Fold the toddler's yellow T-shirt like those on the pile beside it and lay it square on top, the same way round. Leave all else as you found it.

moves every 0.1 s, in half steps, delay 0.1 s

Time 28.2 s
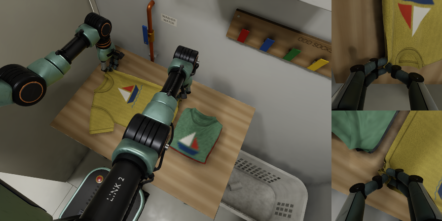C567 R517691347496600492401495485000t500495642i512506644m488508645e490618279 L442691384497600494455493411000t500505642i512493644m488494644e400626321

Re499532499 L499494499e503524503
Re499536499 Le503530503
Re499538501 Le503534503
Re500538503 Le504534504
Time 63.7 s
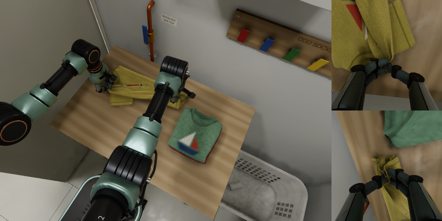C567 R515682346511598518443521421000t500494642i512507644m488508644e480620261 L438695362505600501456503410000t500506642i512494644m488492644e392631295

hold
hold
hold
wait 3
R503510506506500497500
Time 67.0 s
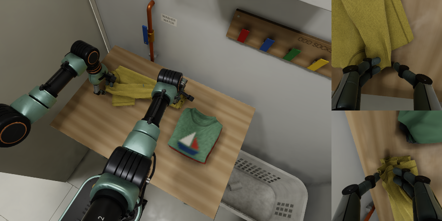C567 R519692353521592532446539425028t500477646i512522647m488522647e479620261 L438696361505600501456503410029t500524646i512478646m488478647e392631293

Rt500497500i500503500m500503500 Lt500503500i500497500m500497500
hold
L498498496t500502500
hold
R498494496 L498496496
R495478490496500502500 L498480496
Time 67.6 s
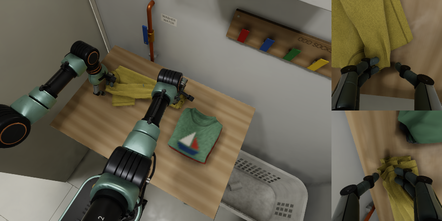C567 R519692353521592532446539425033t500474646i512525647m488525647e479621261 L438696361505600501456503410034t500526646i512475647m488475647e391632293

R489460485493500505500 L498460493500500497500
R486450482492500506500 L500450492498500496500
R485452478490500507500 L500450489497500494500
R480456474489500512500 L506454479497502486500
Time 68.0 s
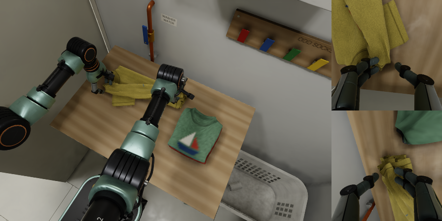C567 R517684350519594528445534424034t500474646i512525647m488525647e477622259 L438688360507600501456504410034t500526646i512475647m488475647e391632292

R476458470488498516500 L514456470495502479500
R473460464488498516500 L517460464493502475500
R473460464488498516500 L520458464495502473500
R473462464487500518500 L518460465495502473500
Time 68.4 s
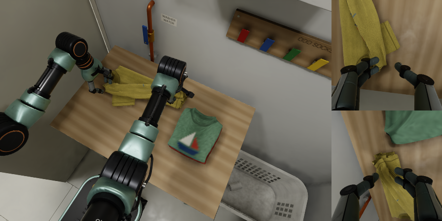C567 R512676344508598521443522421034t500474646i512525647m488525647e476624258 L441679354522598497456507410034t500526646i512475647m488475647e388636287

R476464467486500515500 L517462467495502476500
R485478478492500509500 L512476478495500485500
R493492490 L505490491498500493500
R497498497499500501500
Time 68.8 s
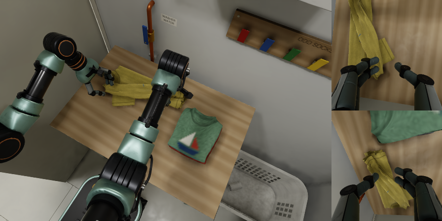C567 R508671339500599514442511420034t500474646i512525647m488525647e476624258 L444673348535594494457510410034t500526646i512475647m488475647e386637284

hold
hold
R498518511504498501500t500502500i500499500m500499500 L501518493499502499500t500499500i500501500m500501500
R497540524508494500500t500504500i500496500m500496500 L504540490498504496500i500501500
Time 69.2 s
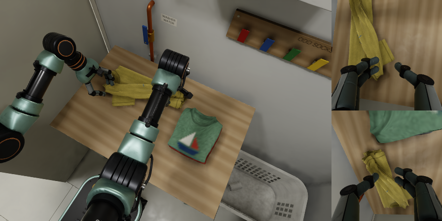C567 R508671339499599514442511420034t500474646i512525647m488525647e477623258 L444673349535593494456511411034t500526646i512475647m488475647e386637284

R497552530510494498500t500507498i500495499m500495499 L507552490498506493500t500495499i500503499m500504499
R497550533510494498500t500504500i500496500m500497500 L507550493498506493500t500498500i500502500m500502500
R497548533511494500500t500506498i500496499m500496499 L505550491498506493500t500494498i500504499m500505499
R496548529511494500500t500511496i500491497m500491497 L507550490t500500501i500501500m500501500
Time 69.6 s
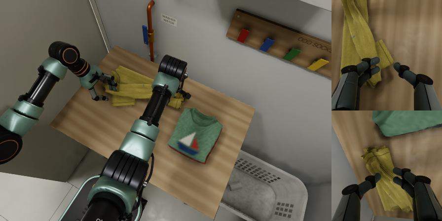C567 R507682346499598520445516418024t500480645i512521647m488521646e478621261 L446684347539592491453511412028t500523645i512477646m488478646e383638283

R496542516t500503499i500498499m500498499 L504542493501502499500
R499538504t500497502i500501501m500501501 L503538494503500503500t500502501i500499501m500499501
R500536497m500503502 L500536497503500506500
R500534497 L500534497503500506500
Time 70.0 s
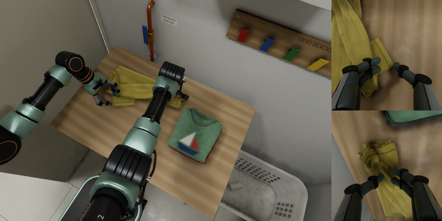C567 R507691349499597523447519417018t500483645i512518646m488518646e480619262 L447693346539592491452511413028t500523646i512478646m488479647e384639282

R500524497t500498500 L499524499
R500512497 L499514499
R500506497 L499508499
R498506496 L499506499
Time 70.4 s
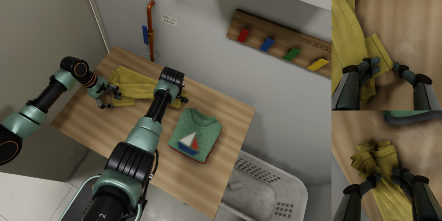C567 R507696349499597523447519418022t500480645i512519647m488519647e481617263 L447699346537593492452511413028t500523646i512478647m488478647e384639282

hold
hold
Lm500500499
hold
hold
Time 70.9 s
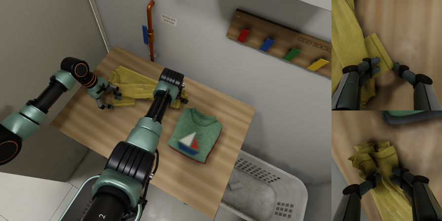C567 R507697349499597523447519418022t500480645i512519647m488519647e481617263 L447699346537593491452511413028t500523645i512478647m488478646e384638283

L499504499501500501500
Ri500499500 Lm500499500
R499500499t500505499i500496499m500496499 Lt500494498i500506498m500504499
Rt500509497i500493498m500493498 Lt500488496i500511497m500509498
Rt500512496i500491497m500491497 Lt500482493i500514495m500513496
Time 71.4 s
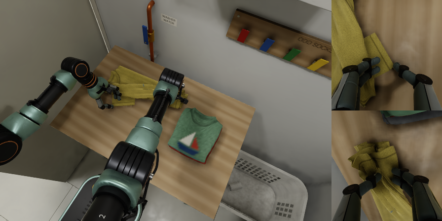C567 R507697349499597523447519418018t500482645i512517646m488517646e482617264 L447699346536593492452511413024t500521644i512480646m488479646e384638283

Rt500507497i500494498m500494498 Lt500487495i500510497m500511497
Rt500503500m500497500 Lt500494499i500506499
Rt500499502i500500501m500500501 Lt500502502i500500501m500501501
R500498497t500497502i500501501m500501501 Lt500508505i500495503m500496503
